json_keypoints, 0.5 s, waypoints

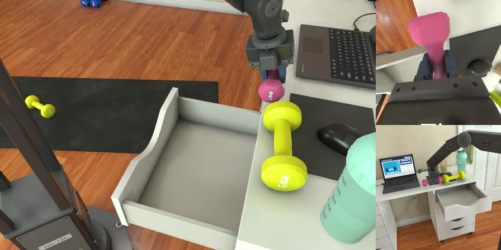R 631 -144 183, 29 -11 -95, 67 -69 29, 28. Camera 192 -555 596, 31 63 -72, 89 -46 -2
{"arm": {"points": [596.1, -131.5, 297.2, 615.4, -128.1, 176.5, 647.3, -160.9, 190.1]}}

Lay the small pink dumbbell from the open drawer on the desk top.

{"arm": {"points": [611.1, -151.8, 265.0, 644.7, -162.1, 149.8, 658.1, -175.6, 156.7]}}
